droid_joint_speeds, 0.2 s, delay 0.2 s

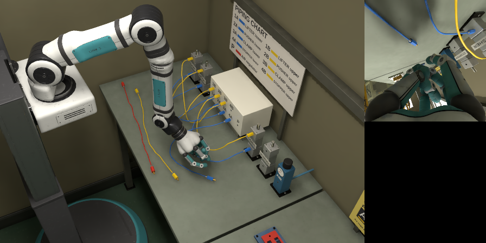R joints 26 62 118 27 -46 0, 501 -304 96, 43 -57 -70, 42 -56 72, 24, tips 0 32 89, 16 -5 147, -3 -11 124, 8 -14 107, -15 -5 146. Torso joints 940. Base. Camera -77 -1137 1398, 34 60 -73, 87 -49 0

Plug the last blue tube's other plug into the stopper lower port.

[0.02, 0.15, -0.10, -0.04, -0.04, 0.03, 0.81, 0.000, 0.000, 0.000, 0.000, 0.000, 0.000, 0.000, 0.000, 0.000, 0.000, 0.000, 0.000, 0.000, 0.000, 0.000, 0.000, 0.000, 0.000, 0.00]
